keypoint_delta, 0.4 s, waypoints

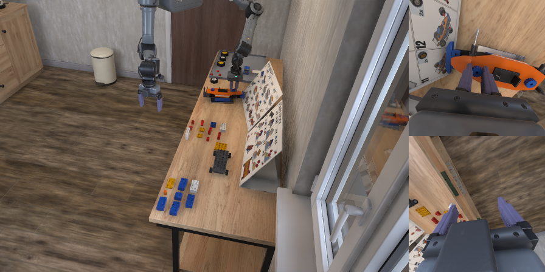R -229 901 1387, 0 100 0, -92 0 40, 94. L 244 1041 1842, -1 100 0, -100 -1 -8, 23. Base. Camera 1885, 3 61 79, 100 -5 0

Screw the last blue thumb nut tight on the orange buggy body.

R500500500 L500501500518500530482500472 B500500500
